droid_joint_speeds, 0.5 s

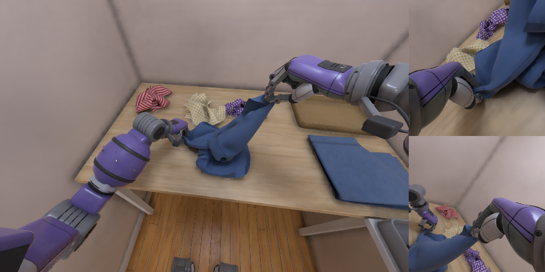R joints 54 55 -14 136 66 -60 14, 459 -123 1104, 37 34 -87, 64 58 50, 0, tips 18 45 122, 23 51 124, 6 53 125, -10 43 56. L joints 41 25 -24 106 24 -69 10, 523 139 818, 5 -1 -100, -94 34 -5, 0, tips 17 -43 122, 24 -57 125, 7 -55 124, -10 -42 57. Torso joints 440. Base. Head 6 52. Camera 157 8 1317, 62 6 -78, 10 -99 0

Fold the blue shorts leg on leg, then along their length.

[0.01, 0.00, 0.00, 0.00, 0.00, 0.00, 0.00, 1.00, 0.000, 0.000, 0.000, 0.000, 0.000, 0.000, 0.000, 0.000, 0.000, 0.000, 0.000, 0.000, 0.00, 0.01, 0.01, 0.04, 0.01, -0.03, 0.01, 1.00, -0.001, -0.002, 0.000, 0.000, 0.000, 0.000, 0.001, 0.002, 0.000, 0.000, 0.000, 0.000, 0.000, 0.000, 0.000, 0.000, 0.00, 0.00]
